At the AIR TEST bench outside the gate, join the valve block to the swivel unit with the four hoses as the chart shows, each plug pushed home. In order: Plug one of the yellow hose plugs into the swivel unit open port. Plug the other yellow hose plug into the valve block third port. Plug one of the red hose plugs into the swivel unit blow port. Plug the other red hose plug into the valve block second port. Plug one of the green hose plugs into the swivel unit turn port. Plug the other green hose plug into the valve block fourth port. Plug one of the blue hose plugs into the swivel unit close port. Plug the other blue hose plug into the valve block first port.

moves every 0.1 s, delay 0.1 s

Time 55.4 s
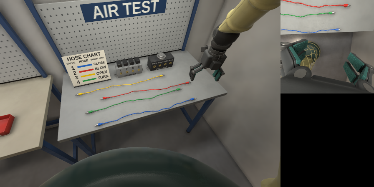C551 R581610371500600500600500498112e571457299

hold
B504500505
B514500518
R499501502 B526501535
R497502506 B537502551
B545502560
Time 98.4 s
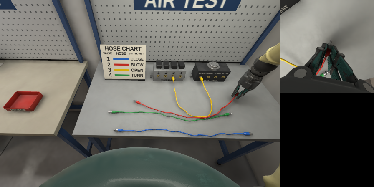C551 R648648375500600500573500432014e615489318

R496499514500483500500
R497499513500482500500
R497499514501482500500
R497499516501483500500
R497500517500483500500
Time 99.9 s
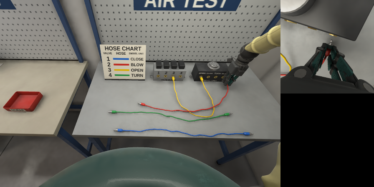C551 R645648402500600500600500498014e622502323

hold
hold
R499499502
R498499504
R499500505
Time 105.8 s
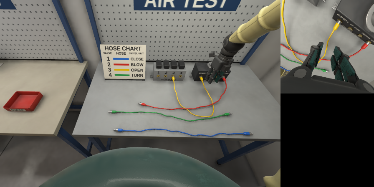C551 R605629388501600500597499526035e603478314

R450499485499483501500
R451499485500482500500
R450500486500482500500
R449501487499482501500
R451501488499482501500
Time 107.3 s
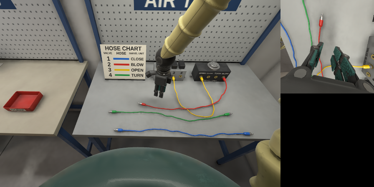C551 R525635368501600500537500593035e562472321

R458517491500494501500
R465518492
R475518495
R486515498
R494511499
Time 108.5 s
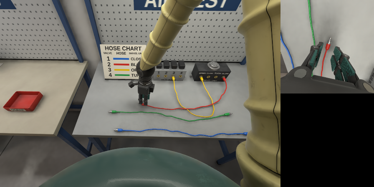C551 R505647364500600500530500595035e541480329

hold
hold
hold
R499502500
R499505500
R500509500
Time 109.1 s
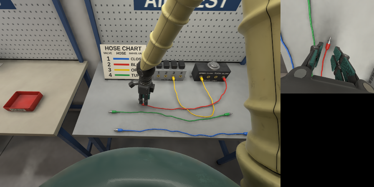C551 R505647364500600500530500595035e541480329

R500512501
R500515501501500500500
R499517501
R499516500
R500513500
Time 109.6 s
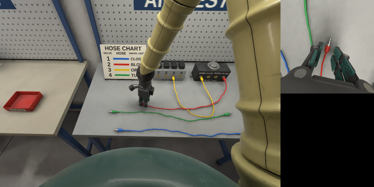C551 R505654364500600500530500595035e537485332

R500509500
R500506500
R500503500
hold
R500501500500500500472
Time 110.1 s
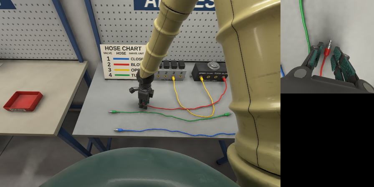C551 R505658364500600500530500595035e535488335

hold
hold
hold
hold
hold
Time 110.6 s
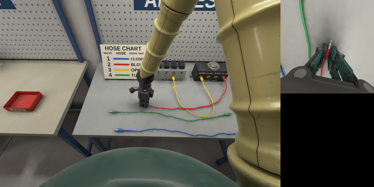C551 R505658365500600500530500595015e535488335

R500499499
R500495500
R503488501500501500500
R507483503500503500500
R513480506500507500500
R518481509500512500500
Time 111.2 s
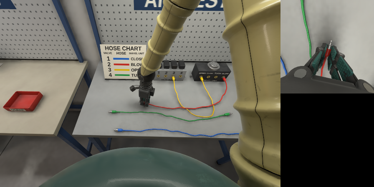C551 R507654365500600500532500595015e538485333

R520486510500516500500
R521490511500517500500
R520493512500518500500
R518495512500518499500
R518497512500518499500
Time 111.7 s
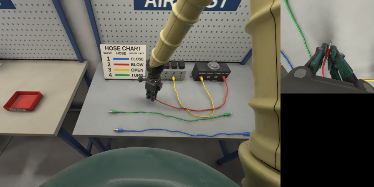C551 R516647370500600500554500584015e547480329

R517497512500518500500
R517498512500518500500
R517499513500518500500
R516499514501518499500
R514499514501518499500
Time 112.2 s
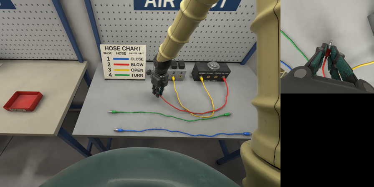C551 R527646377500600500581500558015e549480330

R514499513500517500500
R515500513500518500500
R515501515500518500500
R514501517500517500500
R514502519500518500500
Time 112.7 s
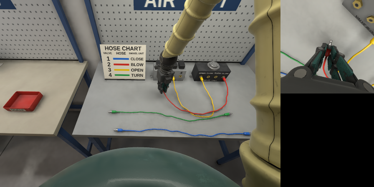C551 R535646385500600500596500528015e550482331

R515503523501518500500e505509509
R513504526501515500500
R511503528500511500500
R507502526500506500500
R503501521
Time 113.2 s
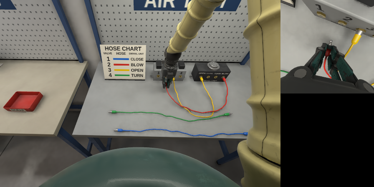C551 R542648398500600500600500499015e553487336

R501501514
R501501508
R500501504
hold
hold
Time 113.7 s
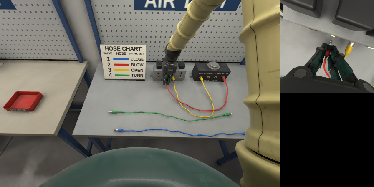C551 R543649405500600500600500498015e554491339

hold
R500499500
hold
R501499502
R502498503
R502499504
R502500505
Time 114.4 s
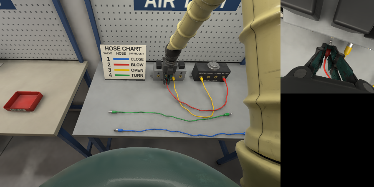C551 R544648406500600500600500498015e554491339

R501500504
R500500503
R500500503
R500500503
R500500503
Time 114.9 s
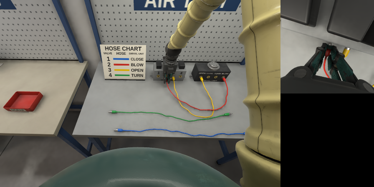C551 R544648408500600500600500498015e555492340

R500500503
hold
R500500502
hold
hold
R500500504
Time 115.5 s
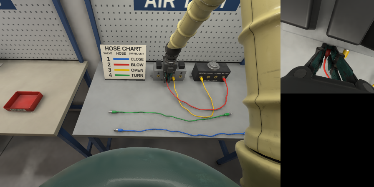C551 R544648409500600500600500498015e555492340

R500500505
R500500506
R500500506
R500501508
R500501509
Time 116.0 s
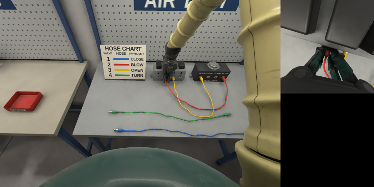C551 R544648410500600499600500498015e555493341

R500501510502501500500
R500501509
R500501509502500500500
hold
R500501510
hold
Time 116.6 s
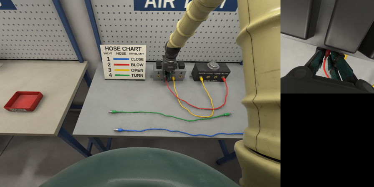C551 R544648412500600500600500497015e555494342

hold
hold
R500501507
R500501504
R500501502
R500501499
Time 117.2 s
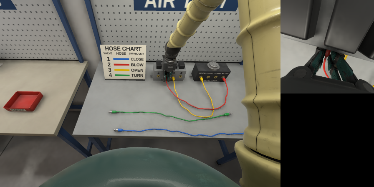C551 R544648411500600500600500497015e555494341

R500500498500500500500
R500500497
hold
hold
R500500500
R500500502499500500520
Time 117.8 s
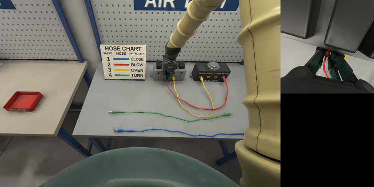C551 R544648411500600501600500498015e555493340

hold
hold
hold
hold
hold
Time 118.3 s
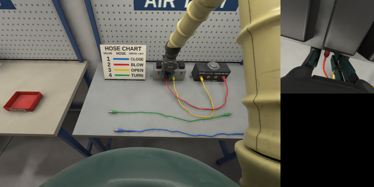C551 R544648411500600500600500498035e555494341

hold
R500496499
R500490498
R501482493
R503476488
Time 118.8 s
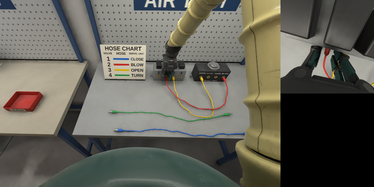C551 R544646411500600500600500498035e555492340

R511472480500502500500
R519473473500505500500
R528478468500510500500
R533484466499514500500
R535490468499517500500
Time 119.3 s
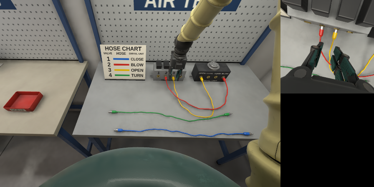C551 R554633398500600501599500487035e559479328

R536493470499518499500
R534495472499519499500
R531496474500519500500
R530497475500518500500
R530497476499518500500
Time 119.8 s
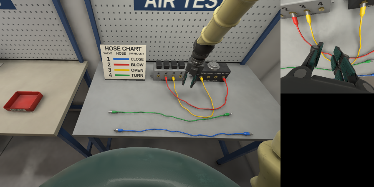C551 R572629382500600501589501454035e565470319

R530498477499518500500
R530500478500518499500
R530501479500518499500
R530502480499518500500
R530503479499518500500
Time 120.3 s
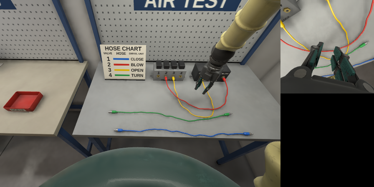C551 R588629370500600501569501427035e570467314

R531504478500518500500
R533505477500519499500
R535506476500519499500
R536508476499518500500
R538511476500517500500
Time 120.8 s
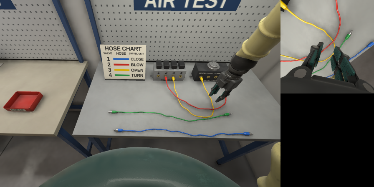C551 R606632358500600500540501408035e578466311

R539516476500515499500
R537519478499512499500
R529522483
R520523488500502500500
R510518494
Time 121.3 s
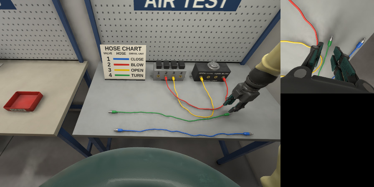C551 R625642347499600500520500402035e594472312

R504512497
hold
hold
R499499500
hold
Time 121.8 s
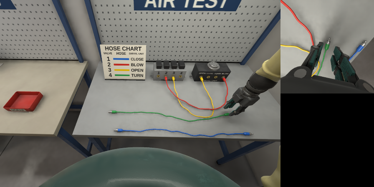C551 R627646345500600500520500402035e599476314

hold
R499502501
R499504500
R498508500
R498513500
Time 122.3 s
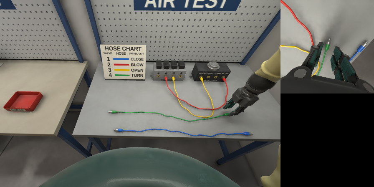C551 R626648346500600500520500402035e599477314

R498516501
R499517501500499499500
R499517500
R498515500
R498510500
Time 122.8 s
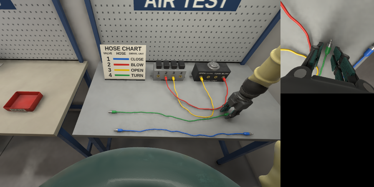C551 R626656346500600500521500402035e602483320

R499505500
hold
R500500499
R500500499500500500472
hold
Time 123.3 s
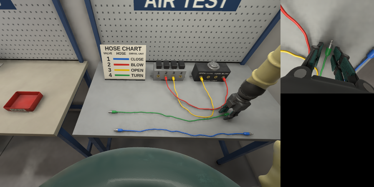C551 R626659346500600500521500402035e604485321

hold
hold
hold
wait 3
R499497501
R500494501
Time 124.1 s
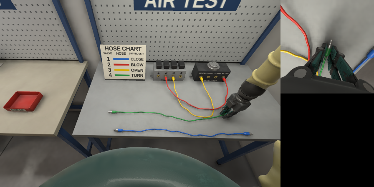C551 R625659346500600500521500402014e604485321

R500487502
R499481503500498500500
R500477506500492500500
R501477510500487500500
R502481514500484500500
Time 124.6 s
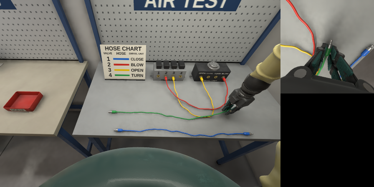C551 R626651348500600500526500403014e600480318

R502485516500482500500
R503489517500481500500
R503491517500482500500
R503493517500482500500
R503494517500481500500e509502496
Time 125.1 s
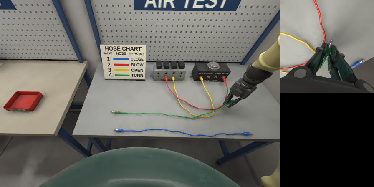C551 R627643357500600500558500419014e600476314

R502496517500481500500
R502498517500482500500
R502499518500482500500
R502500518501482500500
R503500518501482500500
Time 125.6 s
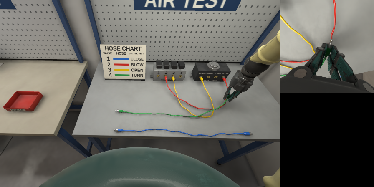C551 R629642365500600500581500441014e604478313

R503501518500481500500
R502501520500481500500
R502501521500482500500
R502501521501482500500
R502502522501482500500
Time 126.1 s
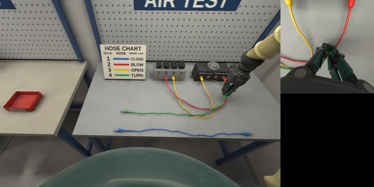C551 R630642376500600500596500472014e610483314

R502504528501484500500
R503506533500487499500
R503508534500493499500
R502508533
R501507527501500500500e504519513
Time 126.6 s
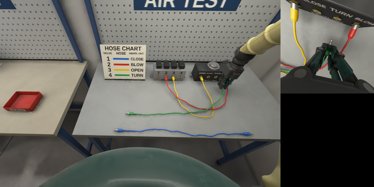C551 R632646393500600500600500497015e614492320

R500506521
R499504514
R499501509
R499500504
hold
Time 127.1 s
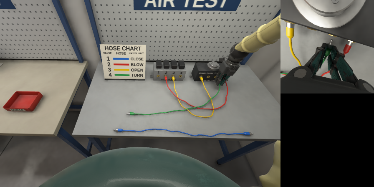C551 R632648402500600500600500497015e615499325

hold
R498499502
R497499504
R497500505
R498500505
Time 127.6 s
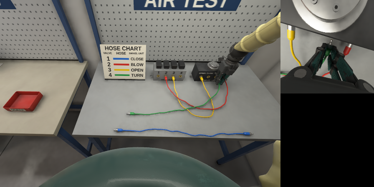C551 R632648404500600500600500497015e615499326

R499499505
R500499504
R500499504
R499499504
R499499504
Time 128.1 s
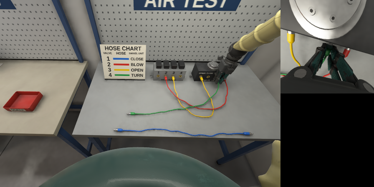C551 R632648406500600500600500497015e614500328

R499499505
hold
hold
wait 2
R499499504
R499499506
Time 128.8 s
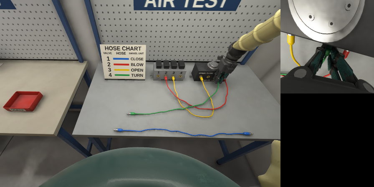C551 R632648407500600500600500497015e614501328

R499499507
R499500509
R499500510502499500500
R499500510
R499500509
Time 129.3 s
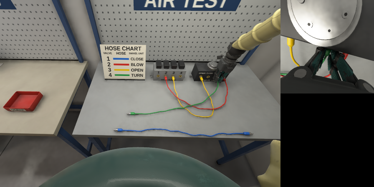C551 R632648408500600500600500497015e614502329

R499500510
R499500510503500500500
hold
hold
R499500509
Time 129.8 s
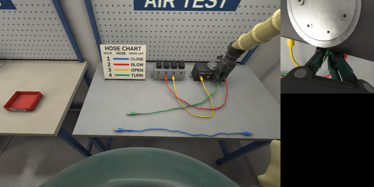C551 R632648409500600500600500497015e614502330

R499500508
R499500506
R499500503
R499500501501499500500
R498500499
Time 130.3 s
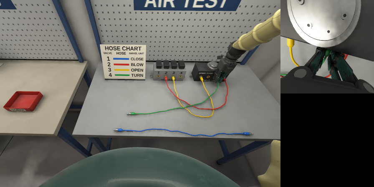C551 R632648408500600501600500497014e614502329

R498500497
hold
R498499497499499500500
hold
hold
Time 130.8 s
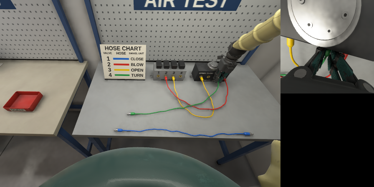C551 R632648408500600501600500497014e614501328

R498500499
R498500501499500500520
hold
R499500501
hold
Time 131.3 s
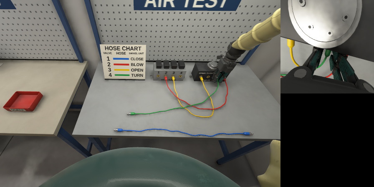C551 R632648409500600500600500497033e613502329

hold
hold
hold
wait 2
R499495499
R499490498
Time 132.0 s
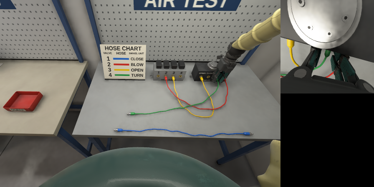C551 R632648409500600500600500497035e613502329

R496481494
R492475488
R482472481
R470473475500499500500
R461478473500495500500
